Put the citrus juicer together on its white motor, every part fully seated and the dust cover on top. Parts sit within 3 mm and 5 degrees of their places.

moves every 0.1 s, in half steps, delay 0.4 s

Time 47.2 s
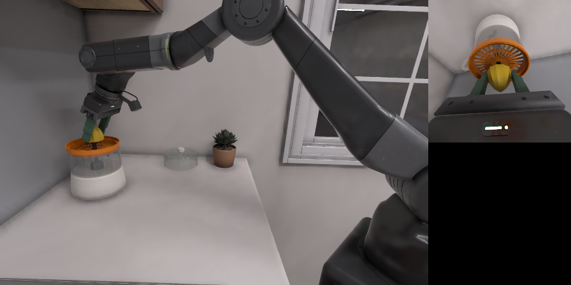C518 R414552409457590507484500401052e520477363

R503508499
R503508499
R504506501
R504508501
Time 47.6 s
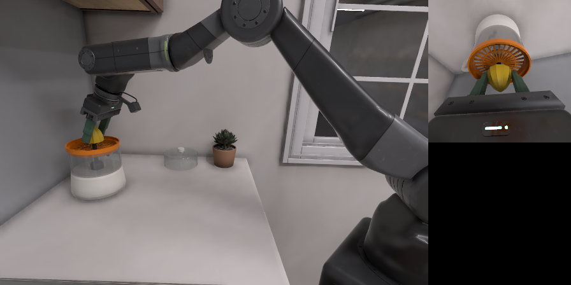C518 R414553409457590508483500401052e519478363

R504508501
R503508499
R503506499
R503508499
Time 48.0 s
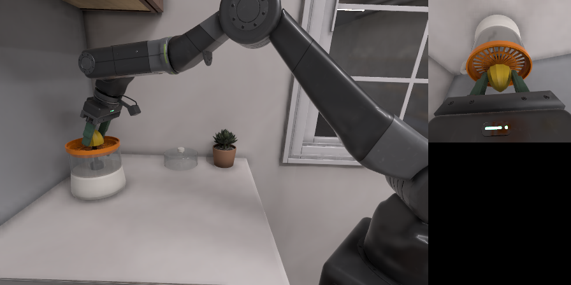C518 R414556409457590508483500401052e519478363

R504508501
R504504501
hold
R503504499498500499500
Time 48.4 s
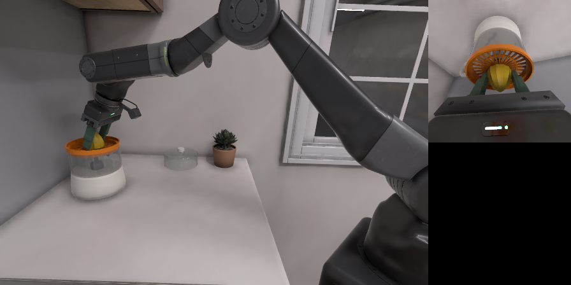C518 R414558409457590508483500401052e518479363

hold
R503498499500500500500
hold
hold
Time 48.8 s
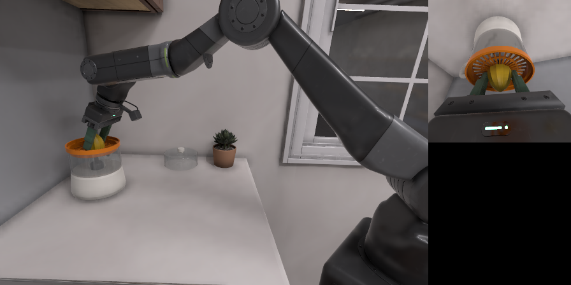C518 R414559409457590508483500401052e518479363

hold
hold
hold
R503498499500500500526
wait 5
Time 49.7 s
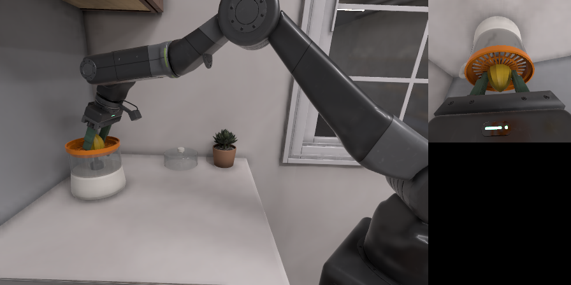C518 R414559409457590507483500401052e518479363

R504492501
R503470499
R503444499
R504418501
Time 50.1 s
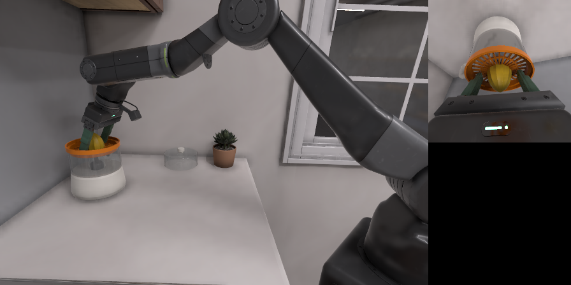C518 R414559409457590507483500401078e518479363

R510408510500502500496
R538430533498508499500
R563470556498512496493
R574504566496514495500
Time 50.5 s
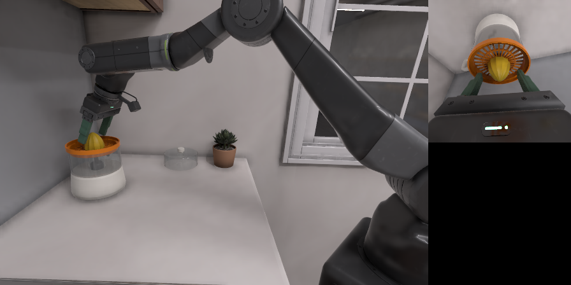C518 R414551409457590507483500401078e520477363

R574528566497514493494
R575538564499514494500
R575538564499516494496
R577536565498516496500
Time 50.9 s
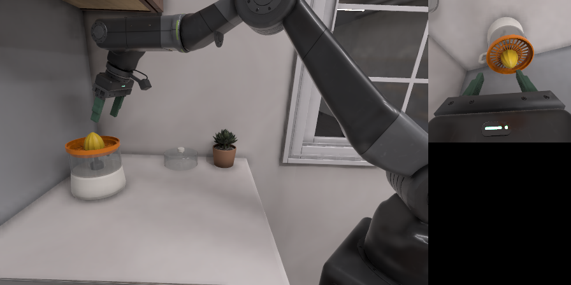C518 R423539418459591509477499403071e525472365

R577536565498516496497
R578536566499516494500
R580536567499514494496
R578538566499514494500
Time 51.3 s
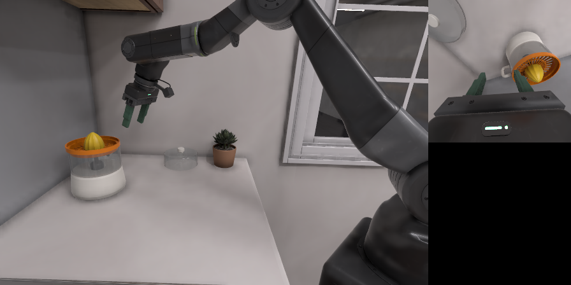C518 R439547432464592512466499406063e531468370

R577538565499516494497
R573538563501516496500
R567536558499514497500
R546536539499510497500
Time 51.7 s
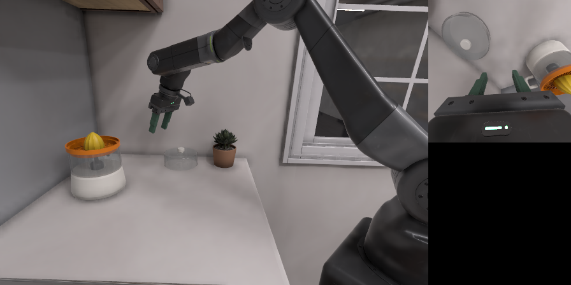C518 R456556447468594514455499411056e536467377

R522534520
R508520506
R504504501500500500503
R501498498
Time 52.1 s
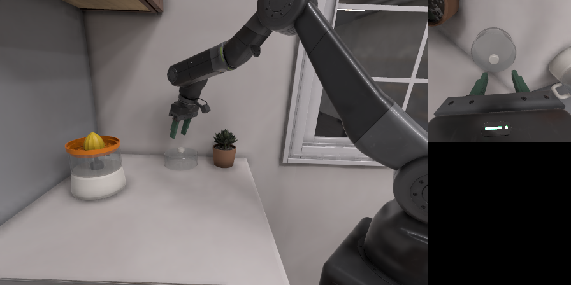C518 R470565460473595517446499416053e540469385

R501498498
hold
R501498498502500501496
hold
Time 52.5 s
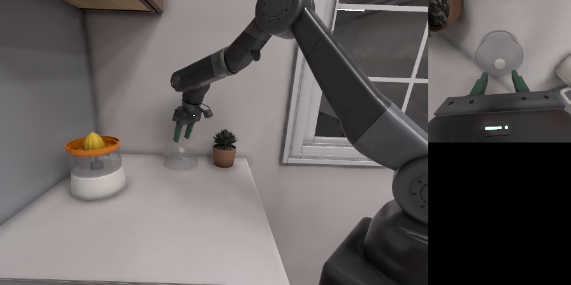C518 R472568462474595517445500417053e540470387

hold
R503498499500500500506
hold
hold
